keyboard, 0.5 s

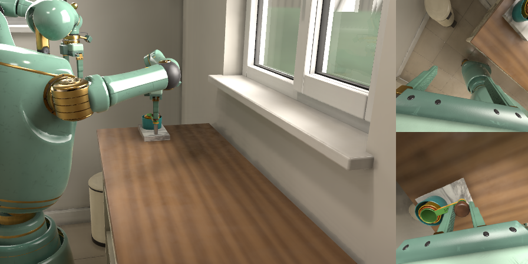R -156 436 1586, 0 100 1, 11 1 -99, 33. L -499 296 1678, 0 100 0, 65 0 -76, 110. Base. Camera 541, 1 30 95, 100 -3 0

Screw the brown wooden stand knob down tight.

R> e43 x6
